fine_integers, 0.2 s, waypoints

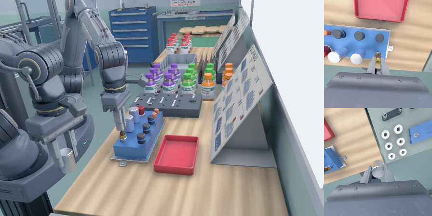R 362 -293 121, -1 0 -100, -26 -97 0, 33. L 401 -55 72, 0 0 -100, 0 -100 0, 13. Base. Camera 720 -724 475, -23 87 -44, 97 23 -7
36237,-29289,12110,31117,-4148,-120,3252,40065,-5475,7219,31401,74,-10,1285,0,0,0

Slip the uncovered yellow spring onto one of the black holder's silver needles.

36216,-29278,12141,31119,-4149,-117,38,40077,-3755,9639,31407,73,-26,1001,4,-24,-2
